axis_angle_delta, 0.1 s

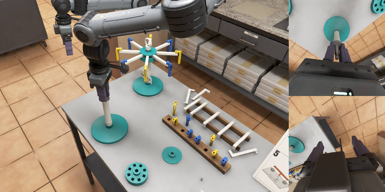R 608 -210 1024, 9 0 -100, 0 -100 0, 94. L 537 171 1002, 1 0 -100, 59 80 1, 20. Base. Camera 643 820 1594, -28 -68 -68, -92 39 0

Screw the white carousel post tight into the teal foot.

right position: 0.0 0.0 0.0
left position: -0.1 -0.1 -0.1; rotation: -0.09 0.10 0.99 1.4; gripper: 0.0
base: 0.0 0.0 0.0
